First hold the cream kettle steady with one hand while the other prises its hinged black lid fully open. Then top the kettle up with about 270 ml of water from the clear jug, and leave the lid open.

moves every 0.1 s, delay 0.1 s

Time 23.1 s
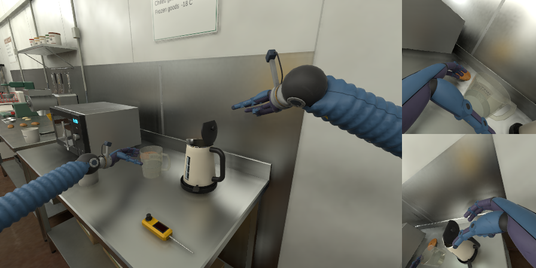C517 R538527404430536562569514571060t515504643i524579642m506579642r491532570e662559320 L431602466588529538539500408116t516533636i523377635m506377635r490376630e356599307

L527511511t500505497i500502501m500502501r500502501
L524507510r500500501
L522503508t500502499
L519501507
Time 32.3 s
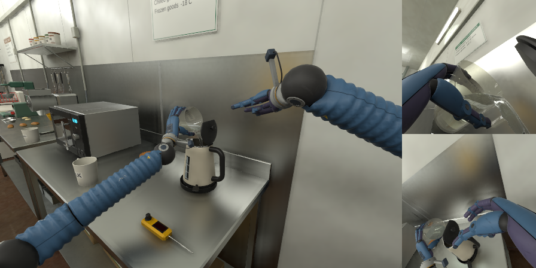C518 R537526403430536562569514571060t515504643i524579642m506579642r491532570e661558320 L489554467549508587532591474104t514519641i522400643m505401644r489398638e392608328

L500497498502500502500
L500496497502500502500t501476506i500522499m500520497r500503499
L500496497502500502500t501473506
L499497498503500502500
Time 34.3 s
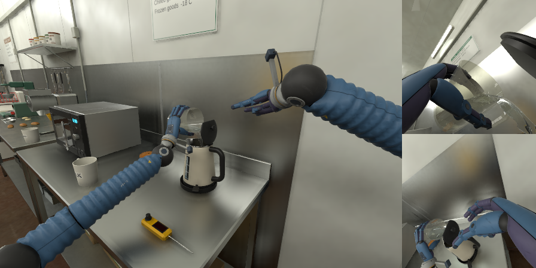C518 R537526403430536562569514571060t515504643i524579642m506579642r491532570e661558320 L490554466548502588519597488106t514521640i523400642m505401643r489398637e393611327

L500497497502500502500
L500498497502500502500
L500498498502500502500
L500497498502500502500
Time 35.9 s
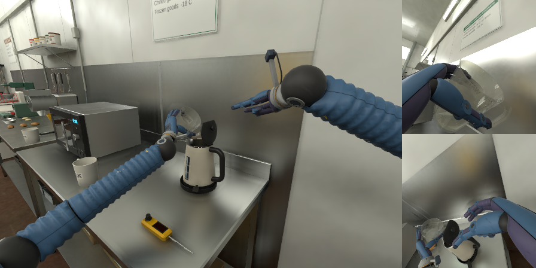C517 R537527404430536562569514571060t515504643i524579642m506579642r491532570e661559321 L485557472552518583553569452106t514520641i523400642m505400643r489397637e392605329

L480509518486500486500e502491504
L483508514486499487500
L487508510486499487500
L491507507488500489500
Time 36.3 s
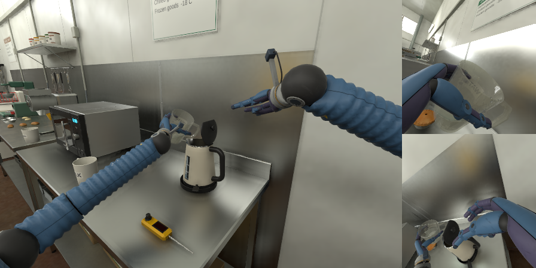C518 R537526404430536562569514571060t515504643i524579642m506579642r491532570e661558320 L478562478556523579565546440105t514520641i523400642m505400643r489397637e392602330

L493506504490500492500
L496501501494500496500
hold
hold
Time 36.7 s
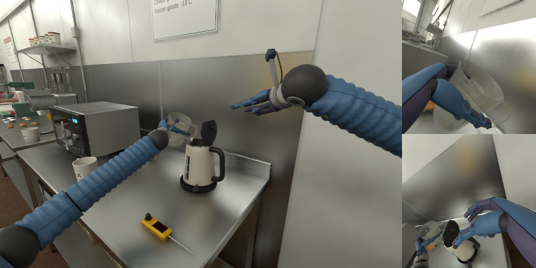C518 R537526404430536562569514571060t515504643i524579642m506579642r491532570e661558320 L477565479559526577568535436105t514520641i523400642m505400643r489397637e392601331

hold
hold
L498497499
hold
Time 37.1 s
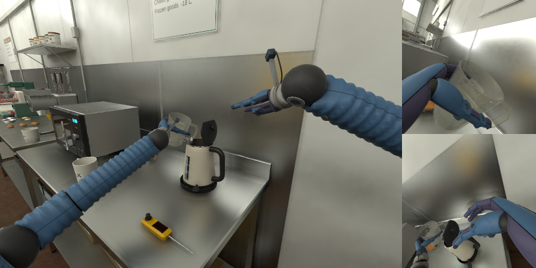C518 R537526404430536562569514571060t515504643i524579642m506579642r491532570e661558320 L477565479558526577568535436105t514520641i523400642m505400643r489397637e392601331

hold
hold
hold
hold
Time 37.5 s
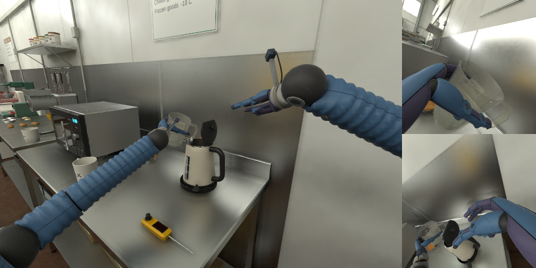C518 R537526404430536562569514571060t515504643i524579642m506579642r491532570e661558320 L477565480558526577568535436105t514520641i523400642m505400643r489397637e392601331

hold
L499497498500500499500
hold
hold
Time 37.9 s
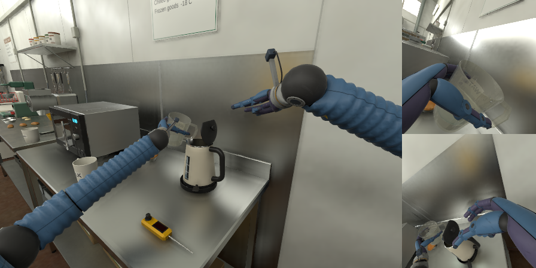C518 R537526404430536562569514571060t515504643i524579642m506579642r491532570e661558320 L477564479559526577569535436105t514520641i523400642m505400643r489397637e392601331

hold
hold
hold
hold
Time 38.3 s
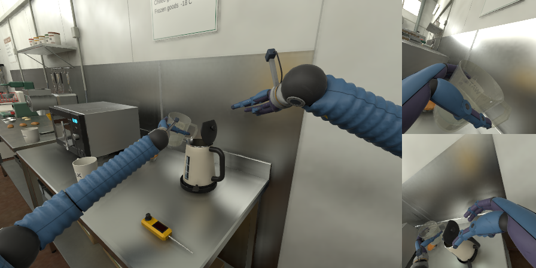C518 R537526404430536562569514571060t515504643i524579642m506579642r491532570e661558320 L477564479559526577569535436105t514520641i523400642m505400643r489397637e392601331

hold
hold
hold
hold
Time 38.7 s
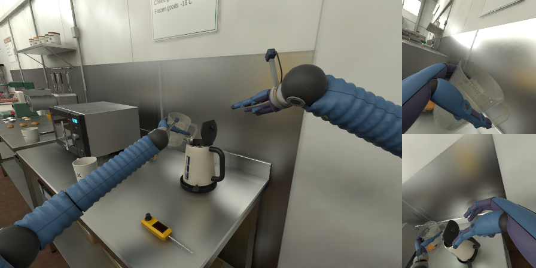C518 R537526404430536562569514571060t515504643i524579642m506579642r491532570e661558320 L477564479559526577569535436105t514520641i523400642m505400643r489397637e392601331

hold
L494497498502502497500
L489497499503504493500e497507496
L485498501500504491500
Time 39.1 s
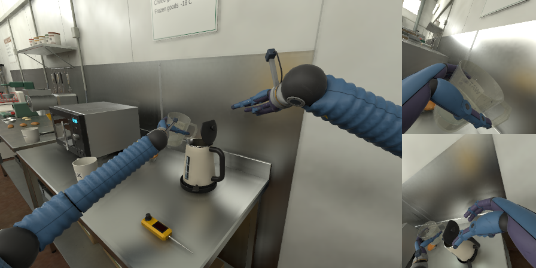C518 R537527404430536562569514571060t515504643i524579642m506579642r491532570e661559320 L475564479562521576569533435105t514520641i523400642m505400643r489397637e391603330

L485497504497504491500
L484498506494504492500
L482499508493505492500
L480500507492505492500
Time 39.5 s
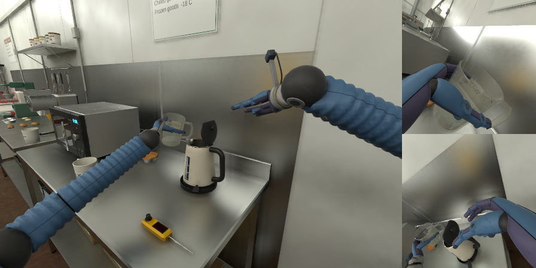C517 R537527404430536562569514571060t515504643i524579642m506579642r491532570e662559320 L469564482569518570568520429105t514520641i523400642m505400643r489397637e388600329

L480502505491505493500
L478504504491505493500e487480499
L476509501492506493500e484483496
L475514496494507495500e480488492
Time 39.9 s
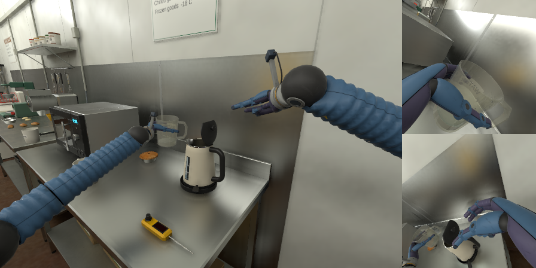C517 R537527404430536562569514571060t515504643i524579642m506579642r491532570e662559320 L461568484576519562563503422105t514520641i523400642m505400643r489397637e381593327

L474519491497508498500e477491489
L476523488499508500500e476493487
L478524487500508500500e477492486
L481527486500508500500e479490488
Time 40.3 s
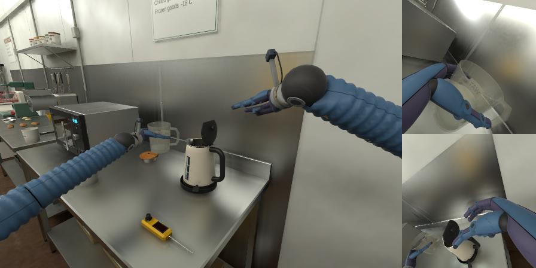C518 R537527404430536562569514571060t515504643i524579642m506579642r491532570e662559320 L452577480583519553554500416105t514520641i523400642m505400643r489397637e371590322

L483527486500508500500
L486526488500507501500
L489522490500506501500
L491521491500505500500e494488497
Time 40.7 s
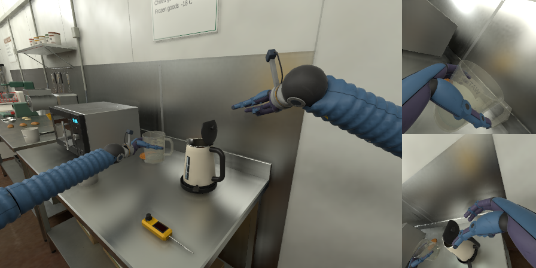C517 R538527404430536562569514571060t515504643i524579642m506579642r491532570e662559320 L447589475588519544545500411105t514520641i523400642m505400643r489397637e364584317

L492522492500505500500e500514497
L494526492499505500500
L497524493
L498520495500501500500
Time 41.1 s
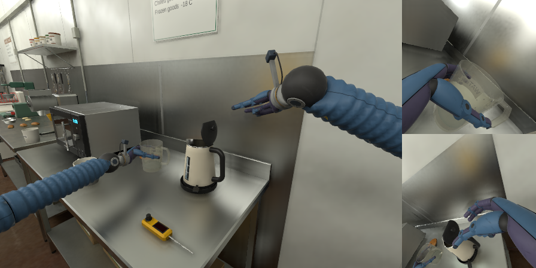C517 R538527404430536561569514571060t515504643i524579642m506579642r491532570e662559320 L444600473590519539540499408105t514520641i523400642m505400643r489397637e363593315

L499513497
L500511497
L500504498
hold
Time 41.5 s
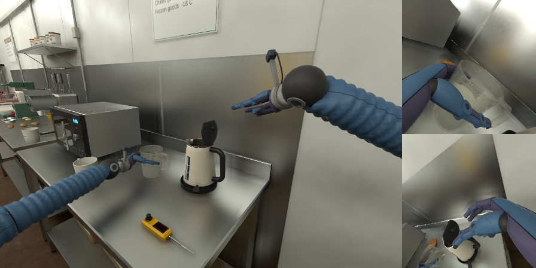C517 R538527404430536562569514571060t515504643i524579642m506579642r491532570e662559320 L444605473590519539540500408105t514520641i523400642m505400643r489397637e364598315

hold
hold
hold
hold
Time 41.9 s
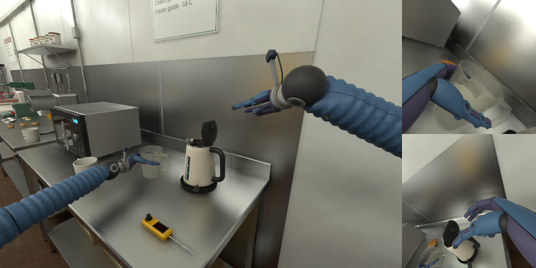C517 R538527404430536562569514571060t515504643i524579642m506579642r491532570e662559320 L444606473590519539540500408105t514520641i523400642m505400643r489397637e364598315

L501497498
hold
hold
hold
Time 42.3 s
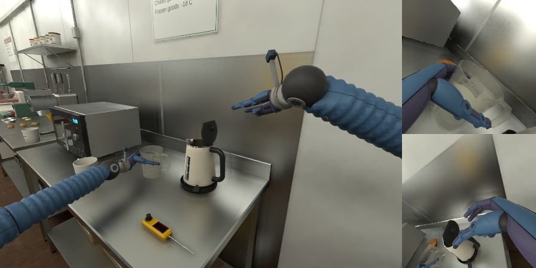C517 R538527404430536562569514571060t515504643i524579642m506579642r491532570e662559320 L444606473590519539540500408105t514520641i523400642m505400643r489397637e364597315

L500498498t501481505i500516500m500514499r500503500
Lt500495502i500505501m500504500r500501500
Lt500501500i500500501m500499500r500499500
Li500500501
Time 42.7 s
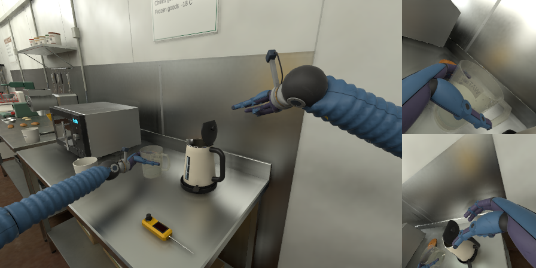C517 R538527404430536562569514571060t515504643i524579642m506579642r491532570e662559320 L444606473590519539540500408111t514524640i523397642m505398643r489396637e364598315

Lt500498501i500501500r500499500
Lt500498501i500501500m500501500
Lt500499500i500499500m500498500r500497500
Lt501501500i500495501m500494500r500494500
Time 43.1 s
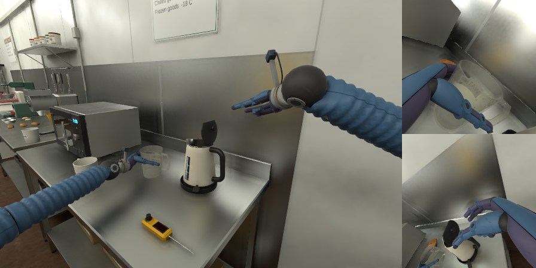C517 R538527404430536562569514571060t515504643i524579642m506579642r491532570e662559320 L444606473590519539540499408116t514526639i522395642m505396643r489394637e364597315

Lt501505498i501491499m501489498r501490499
Lt501509495i501487496m501488495r501490497
Lt501512493i501486493m501490494r500491495
Lt500507495i500494496r500495496
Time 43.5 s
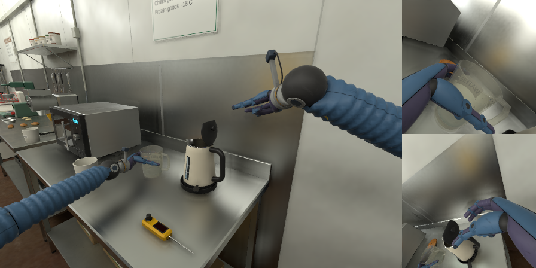C517 R538527404430536562569514571060t515504643i524579642m506579642r491532570e662559320 L444606473590519539540500408116t515535634i523380638m506383639r490382634e364598315

Lt500504498i500500499r500498498
Lt500502499
Lt500501500
Lt500499501i500501500
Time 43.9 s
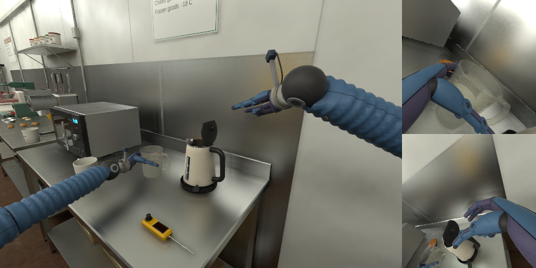C517 R538527404430536562569514571060t515504643i524579642m506579642r491532570e662559320 L444606473590519539540500408116t515539632i523380637m506380637r490379632e364598315

Lt500498501
Lt500497501
L495496495t500498501
L488494492
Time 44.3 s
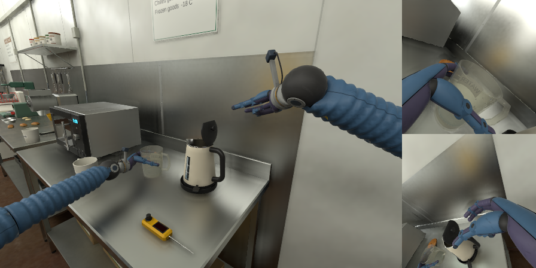C517 R538527404430536562569514571060t515504643i524579642m506579642r491532570e662559320 L444605472590519539540500408116t515534635i523380637m506380637r490380632e364597314

L477489489
L470484486e485503487
L467476484e482496485
L466468484500500501500
